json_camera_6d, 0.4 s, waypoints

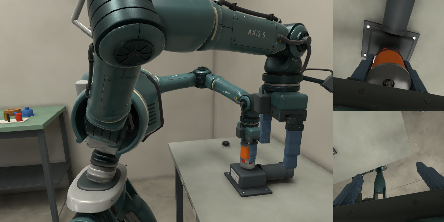R 223 76 485, 3 97 25, -2 25 -97, 110. L 314 170 918, 4 97 24, 14 24 -96, 59. Base. Camera 523, -3 -97 -25
{"right": {"position": [0.223, 0.076, 0.485], "rotation": [0.999, -0.028, -0.030, -0.022, 0.247, -0.969], "gripper": 0.110}, "left": {"position": [0.314, 0.170, 0.918], "rotation": [0.990, -0.069, 0.125, 0.138, 0.238, -0.961], "gripper": 0.059}, "base": [0.000, 0.000, 0.000]}

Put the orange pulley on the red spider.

{"right": {"position": [0.223, 0.076, 0.485], "rotation": [0.999, -0.028, -0.030, -0.022, 0.247, -0.969], "gripper": 0.110}, "left": {"position": [0.314, 0.170, 0.919], "rotation": [0.990, -0.070, 0.126, 0.139, 0.237, -0.961], "gripper": 0.078}, "base": [0.000, 0.000, 0.000]}
